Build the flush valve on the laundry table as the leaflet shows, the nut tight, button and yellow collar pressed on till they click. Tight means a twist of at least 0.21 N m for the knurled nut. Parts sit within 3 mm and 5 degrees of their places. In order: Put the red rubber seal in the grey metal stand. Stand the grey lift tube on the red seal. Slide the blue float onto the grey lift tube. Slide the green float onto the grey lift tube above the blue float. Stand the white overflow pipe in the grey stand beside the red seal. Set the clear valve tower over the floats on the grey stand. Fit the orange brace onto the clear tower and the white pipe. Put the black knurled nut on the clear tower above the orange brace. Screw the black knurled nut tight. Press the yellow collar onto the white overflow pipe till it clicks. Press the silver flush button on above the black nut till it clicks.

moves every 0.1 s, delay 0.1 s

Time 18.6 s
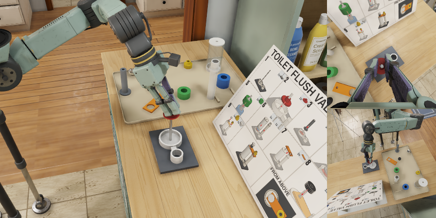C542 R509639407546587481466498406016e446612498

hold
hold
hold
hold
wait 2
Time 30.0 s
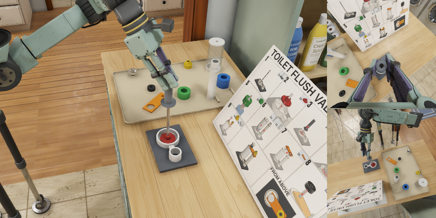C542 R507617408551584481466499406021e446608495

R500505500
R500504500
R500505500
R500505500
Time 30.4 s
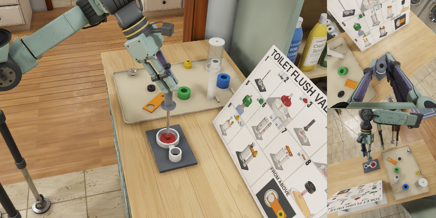C542 R507620408551584481466499406021e446609495

R500505500
R500505500
R500505500
R500505500
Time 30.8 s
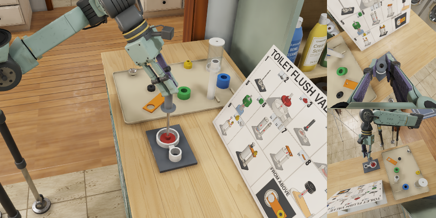C542 R507622408551584481466499406021e447610496

R500505500
R500505500
R500504500
hold
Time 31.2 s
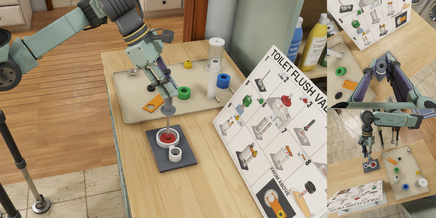C542 R507625408551584481466499406021e447611496

hold
R500500500
hold
R500505500
R500512500
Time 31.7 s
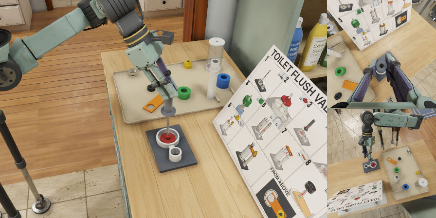C542 R507625408551584481466499406021e447612497

R500520500
R500525500
R500528500
R500528501
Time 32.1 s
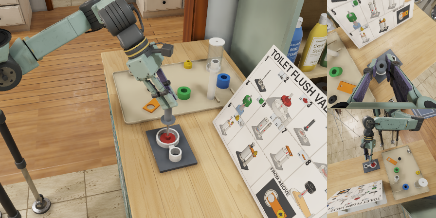C542 R507635408551584481466500406021e447615499

R500527500e502517506
R500524500
R500520500
R500514500
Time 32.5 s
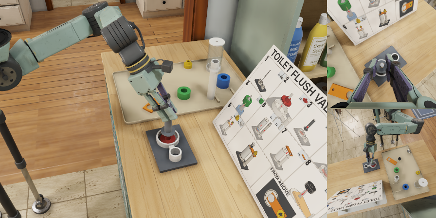C542 R507646408551584481466500406021e448622501

R500507500
hold
hold
R500501500500500500515
R500501500500500500510
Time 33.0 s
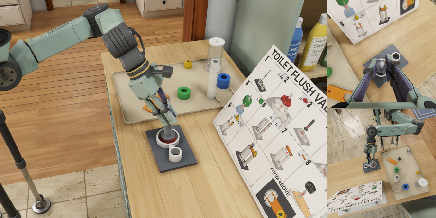C542 R507649408551584481466499406021e448624502

hold
hold
R499498501
R495491502
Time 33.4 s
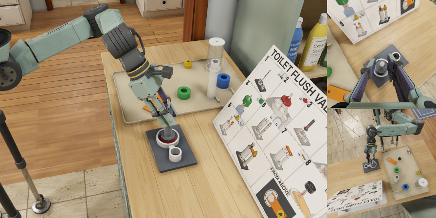C542 R507649408551584481466499406031e448624502

R489483505500500500535
R481477512
R475476521499499499500
R473485532499497498500
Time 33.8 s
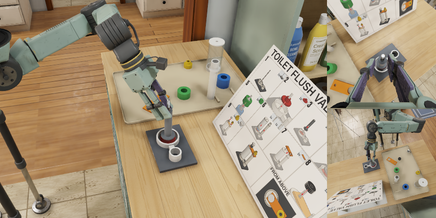C542 R502643411551584481466499406035e445621504

R476494543500496498500e473508535
R491499548500496498500
R508500549499496498500
R521500548499496498500
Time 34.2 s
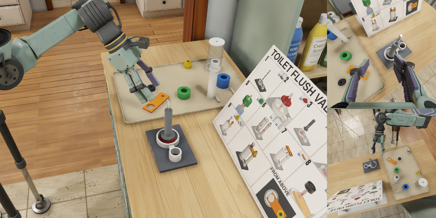C542 R494638428555581483471500404066e434623518

R529500547500496498500
R531500545500496498500
R532500546500496497500
R531500547500496497500
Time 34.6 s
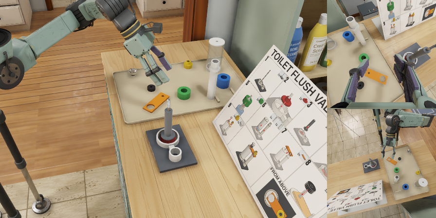C542 R505638448559580485476499403066e426629526

R531500546500496497500
R532499545500496497500
R532499544500496497500
R534502539500496497500
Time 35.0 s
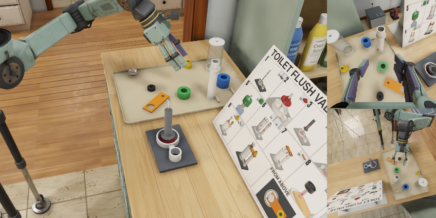C542 R519638468562577488481500402066e422633530

R539504533500495496500e509508495
R545509516500495496500
R547515501500496497500
R543520494500497497500
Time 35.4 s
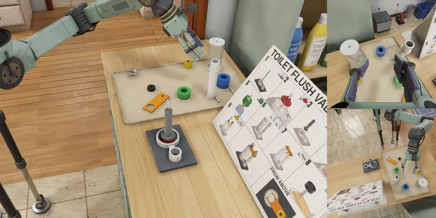C542 R535640482566575491488500401066e425636528

R532523493501498497500
R519520495
R509515496500499499500
R503508497
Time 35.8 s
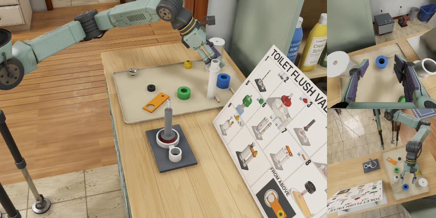C542 R550649480568573494491501400066e433639522

R501504498
hold
hold
hold
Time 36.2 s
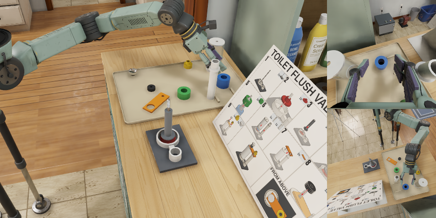C542 R550651480568573494491500400066e434640521

R503507499
R505515499
R508522499
R510524499500500501500
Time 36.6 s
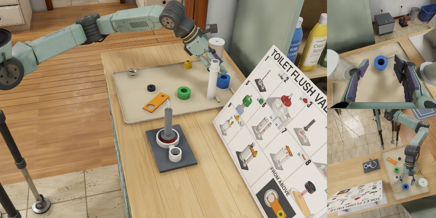C542 R552656479568573494491500400066e434642521

R510522499
R508517500
R505512500
R503508500
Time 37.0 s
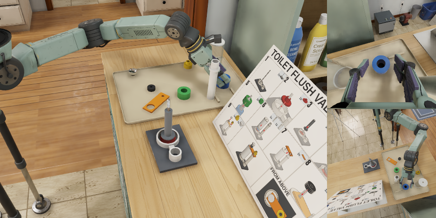C542 R556664479568573494491500400066e436645519

R501504500
hold
hold
R500500500500500500473
hold
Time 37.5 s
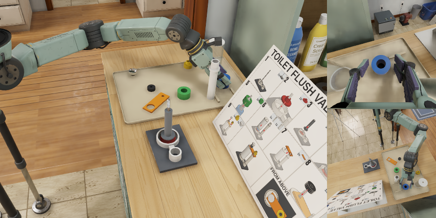C542 R556666479568573494491500400066e436647519

hold
hold
hold
hold
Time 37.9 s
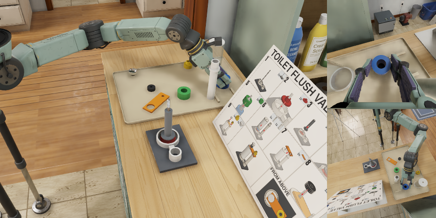C542 R556666479568573494491500400047e436647519

hold
hold
hold
hold
R500490500
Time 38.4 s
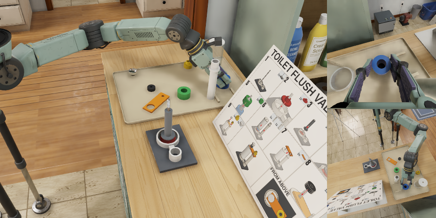C542 R556666479568573494491500400046e436647519

R499478500
R496464499500501500500
R492454499501502500500
R489450500501502500500
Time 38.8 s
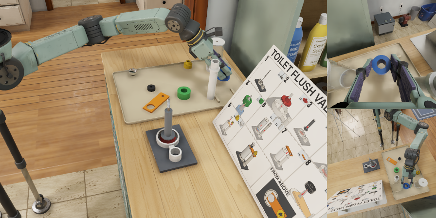C542 R555655479568573494490500400046e436642519

R487448500501502500500
R485450498502503500500
R484451494502504500500
R481454487502504500500e498478496
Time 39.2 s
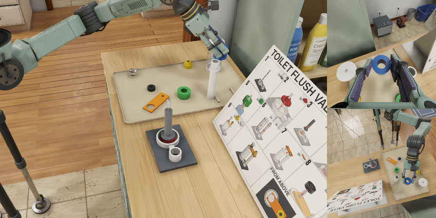C542 R549632478568573493486503401046e435630518

R477458478501504500500
R474469468502504500500
R473479461502504500500
R474490456501504500500
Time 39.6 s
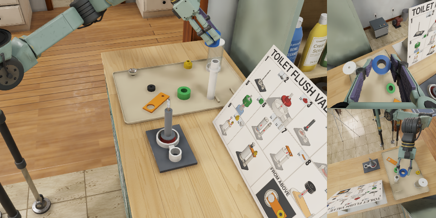C542 R539616467568573490480506402046e434620517

R474497455501503500500
R474500453501503500500
R474500453501504500500
R474501453501504500500
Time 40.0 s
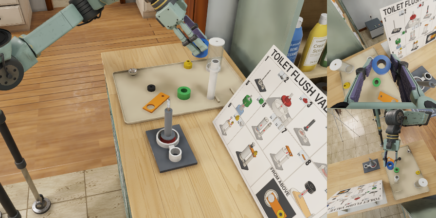C542 R527614447568573489476508403046e435616514

R474501453502503500500e510492485
R474500453502503500500
R474500453501503500500
R474501454501504500500
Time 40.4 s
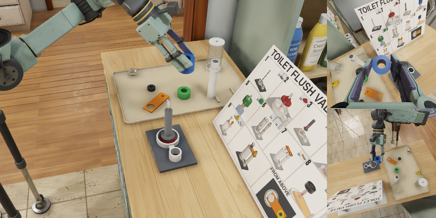C542 R516615427568573488471510405046e439612508

R476501457501504500500
R481503465
R485507473500502500500
R492517485
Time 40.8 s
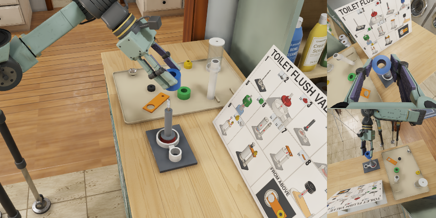C542 R506616410567573486467512406046e443607500

R498527495
R500532499500500501500
R500529500
R500522500
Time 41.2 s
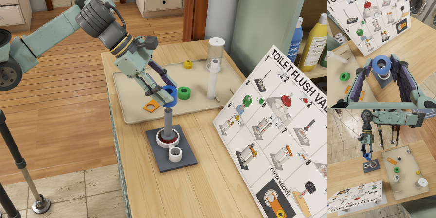C542 R505627407567573485467512406046e444610499

R500515500
R500509500e502508503
R500504500
R500501500
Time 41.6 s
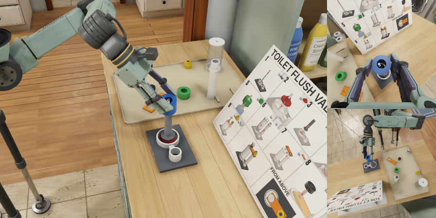C542 R505633407567573485466512406046e445614501

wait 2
R500501500
R500502500501500499500
R500503501
R500502501
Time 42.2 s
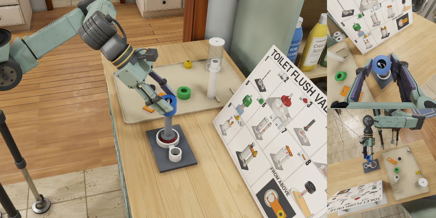C542 R505634407567573486467512407046e445614501

R501502501
R501501501
R500501502
hold
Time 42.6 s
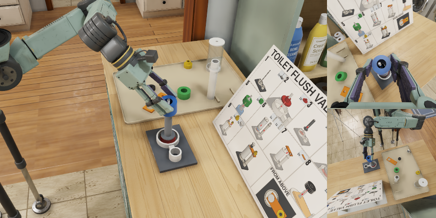C542 R505634407567573486467513407046e445614501

R500501501
R501502501499500500500
R501503501497500501500
R501503502495500502500
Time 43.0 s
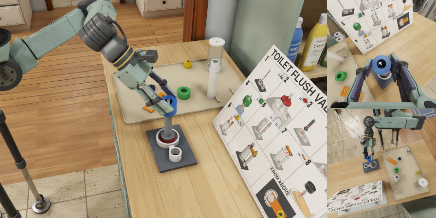C542 R505635408567572485467512407046e445615502

R500503502494500502500
R500504501495500502500
R500504501497500501500
hold
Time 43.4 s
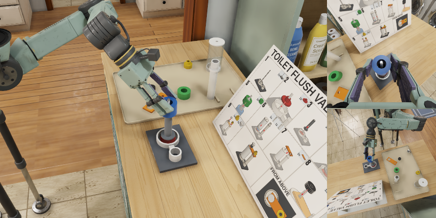C542 R506636409565573479466504406046e444619505

R500500500499500500500
hold
hold
R500508500
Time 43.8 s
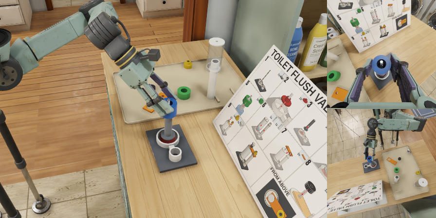C542 R506637409565573478466502406046e444620505

R500515500
R501521500
R500524500
R500527500499500501500
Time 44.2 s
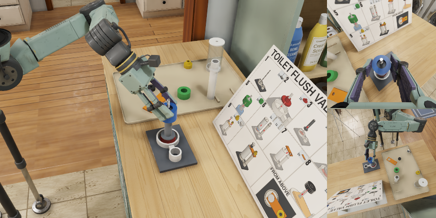C542 R506642409565573478466502406046e444623506

R500525500
R500522501
R500520501
R500514500
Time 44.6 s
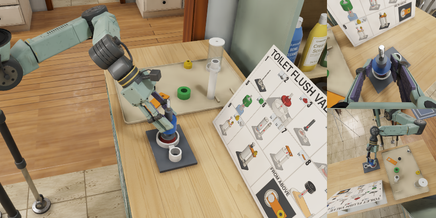C542 R506653409564573478466501406046e444629508

R500509499
R500504500
hold
hold
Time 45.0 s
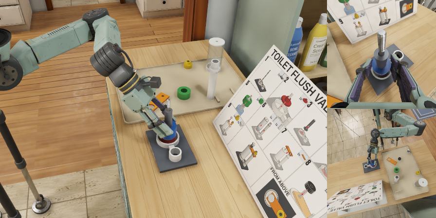C542 R506658409565573477466501406046e444631508

hold
R500500500500500500515
R500500500500500500510
hold
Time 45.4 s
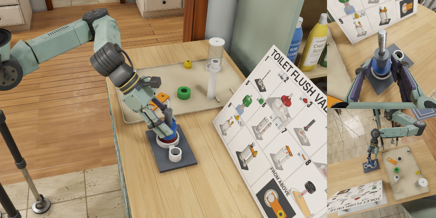C542 R506658409564573477466501406051e444631509

hold
R497497501
R491490503
R483481507500500500510
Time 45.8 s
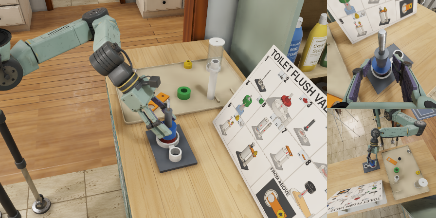C542 R505657409564573477466501406056e444631509

R475474510
R472478516500498500500
R473488523500496500500
R484496530500495500500
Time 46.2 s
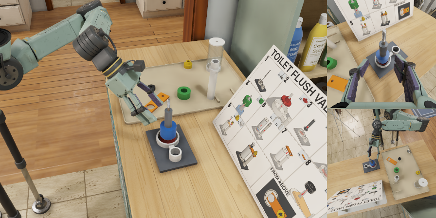C542 R494648415565573478468501405066e440626513

R500500536500495500500
R514502541500494501500
R521503544500494501500
R525503548500493500500
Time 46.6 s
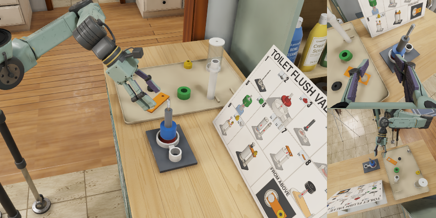C542 R495648431566573483475500403066e430628523

R526503549500493499500e479514517
R526503548500493500500e482513514
R525503547500493500500e484513512
R522506539500494499500e488510508
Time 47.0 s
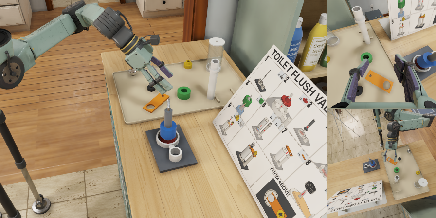C542 R506649452568573490485500401066e421634530

R520513530500496499500
R515517518500497500500
R509516509
R504510501
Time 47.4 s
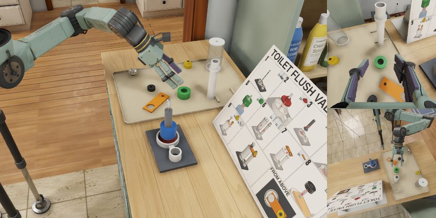C542 R514655463568573494491500400066e417639533

R501505500
hold
R500500500
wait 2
R504509499
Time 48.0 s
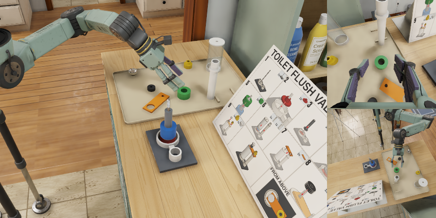C542 R515657463569573494491500400066e417641533

R508518499501500501500
R510522499
R509521500
R507517500
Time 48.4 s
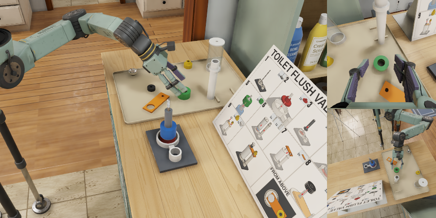C542 R518663463568573494491501400066e419643532

R505510500
R502504499
hold
hold
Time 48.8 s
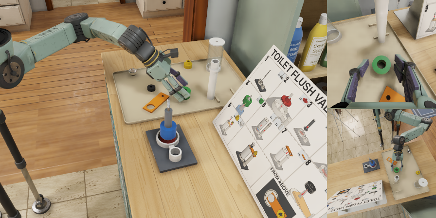C542 R520668463568573495491501400066e420646531

R500500501500500500473
hold
R500500500
hold
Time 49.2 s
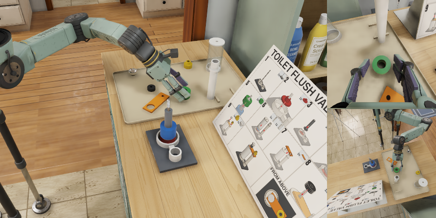C542 R520668463568573494491501400058e420646531

hold
hold
hold
R500500500500500500493
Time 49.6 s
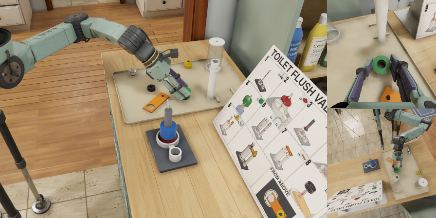C542 R520668463568573494491501400045e420646531

R500500500500500500504
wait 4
R500490499
R499479496
R496468487501502500500
R493462476502503500500
